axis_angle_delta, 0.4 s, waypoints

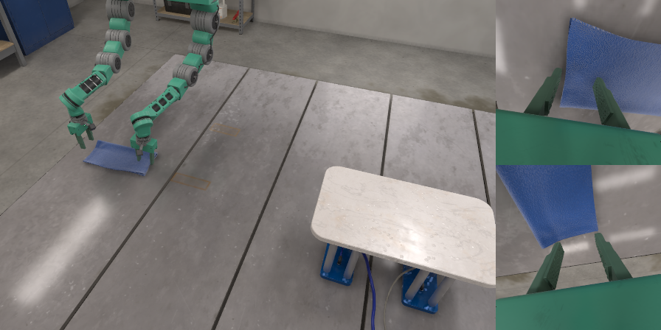R 633 -143 93, 0 0 -100, 100 0 0, 56. L 601 130 23, 0 -11 -99, 0 -99 11, 56. Base. Camera 1732 938 1224, -71 -19 -68, -27 96 2

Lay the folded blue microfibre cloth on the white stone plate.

right position: 0.0 0.0 0.0; rotation: 0.42 0.42 0.81 0.1
left position: 0.0 -0.1 -1.6; rotation: -0.03 0.06 1.00 0.6; gripper: 4.5
base: 0.0 0.0 0.0
